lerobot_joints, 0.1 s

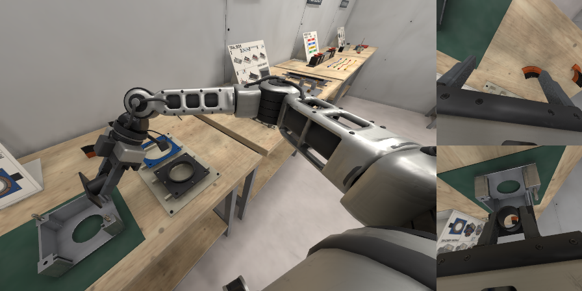R joints 86 15 -88 87 -63 56 131, 403 126 114, -23 66 -71, -94 -35 -2, 35. L joints 114 101 -88 119 -81 115 -120, 267 449 181, 0 0 -100, -65 76 0, 110. Torso joints 429. Base. Head -25 42. Camera 115 -34 406, 68 -31 -67, -42 -91 0
{"right_j1.pos": 86.3, "right_j2.pos": 14.9, "right_j3.pos": -88.4, "right_j4.pos": 86.7, "right_j5.pos": -62.9, "right_j6.pos": 56.4, "right_j7.pos": 131.5, "right_grip.pos": 32, "left_j1.pos": 114.2, "left_j2.pos": 100.9, "left_j3.pos": -87.7, "left_j4.pos": 118.9, "left_j5.pos": -80.8, "left_j6.pos": 114.9, "left_j7.pos": -119.9, "left_grip.pos": 100, "t1.pos": 429.0, "forward.pos": 0.0, "left.pos": 0.0, "turn_left.pos": 0.0, "pan.pos": -24.6, "tilt.pos": 41.8}

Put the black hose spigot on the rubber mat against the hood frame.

{"right_j1.pos": 84.0, "right_j2.pos": 14.5, "right_j3.pos": -89.6, "right_j4.pos": 86.0, "right_j5.pos": -63.6, "right_j6.pos": 54.9, "right_j7.pos": 130.7, "right_grip.pos": 0, "left_j1.pos": 113.9, "left_j2.pos": 100.9, "left_j3.pos": -87.4, "left_j4.pos": 119.2, "left_j5.pos": -80.8, "left_j6.pos": 114.9, "left_j7.pos": -119.8, "left_grip.pos": 100, "t1.pos": 428.9, "forward.pos": 0.0, "left.pos": -0.1, "turn_left.pos": 0.0, "pan.pos": -24.6, "tilt.pos": 41.8}
